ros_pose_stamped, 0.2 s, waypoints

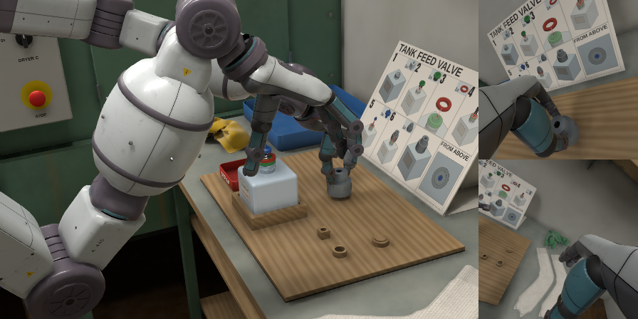R 601 -33 324, 1 0 -100, 100 0 1, 119, tips 21 -13 152, 30 130 154, 6 130 155. L 797 381 72, 0 -1 -100, -84 -54 1, 17, tips 22 -31 153, 23 -82 155, 9 -54 81. Base. Camera 388 -864 732, 13 89 -43, 98 -18 -7
right_pose: {position: {x: 0.6010, y: -0.0329, z: 0.3240}, orientation: {x: 0.707, y: 0.707, z: 0.001, w: 0.003}}
right_gripper: {position: 0.1190}
right_thumb: {thumb_x: 0.0213, thumb_y: -0.0135, thumb_z: 0.1519}
right_index: {index_x: 0.0300, index_y: 0.1296, index_z: 0.1536}
right_middle: {middle_x: 0.0057, middle_y: 0.1303, middle_z: 0.1545}
left_pose: {position: {x: 0.7972, y: 0.3814, z: 0.0719}, orientation: {x: 0.877, y: -0.480, z: 0.001, w: 0.004}}
left_gripper: {position: 0.0166}
left_thumb: {thumb_x: 0.0216, thumb_y: -0.0313, thumb_z: 0.1530}
left_index: {index_x: 0.0228, index_y: -0.0824, index_z: 0.1550}
left_middle: {middle_x: 0.0091, middle_y: -0.0542, middle_z: 0.0810}
base: {forward: 0.0000, left: 0.0000, turn_left: 0.000}

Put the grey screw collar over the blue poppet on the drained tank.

right_pose: {position: {x: 0.6009, y: -0.0332, z: 0.3240}, orientation: {x: 0.707, y: 0.707, z: 0.001, w: 0.002}}
left_pose: {position: {x: 0.7953, y: 0.3819, z: 0.1059}, orientation: {x: 0.895, y: -0.445, z: 0.001, w: 0.003}}
left_gripper: {position: 0.0027}
left_thumb: {thumb_x: 0.0223, thumb_y: -0.0453, thumb_z: 0.1502}
left_index: {index_x: 0.0249, index_y: -0.0683, index_z: 0.1517}
left_middle: {middle_x: 0.0091, middle_y: -0.0553, middle_z: 0.0794}
base: {forward: 0.0005, left: 0.0008, turn_left: 0.000}
